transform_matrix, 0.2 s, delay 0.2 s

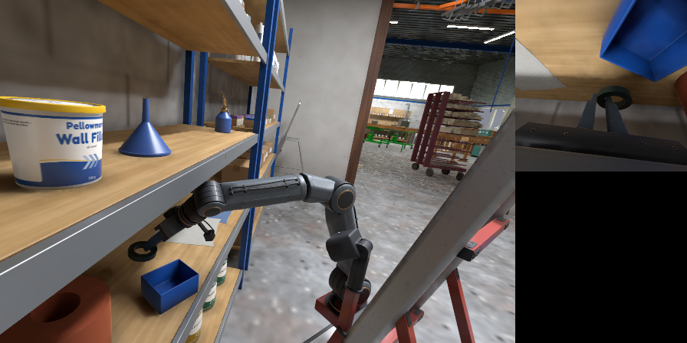R 515 678 89, 57 40 -71, -57 82 1, 20. Camera -210 855 533, 77 -59 -25, -59 -80 11
matrix: -0.592 -0.565 0.575 0.515 -0.395 0.825 0.405 0.678 -0.703 0.013 -0.711 0.089; gripper: 0.020

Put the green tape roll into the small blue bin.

matrix: -0.655 -0.465 0.596 0.423 -0.335 0.885 0.322 0.647 -0.678 0.011 -0.735 0.094; gripper: 0.000
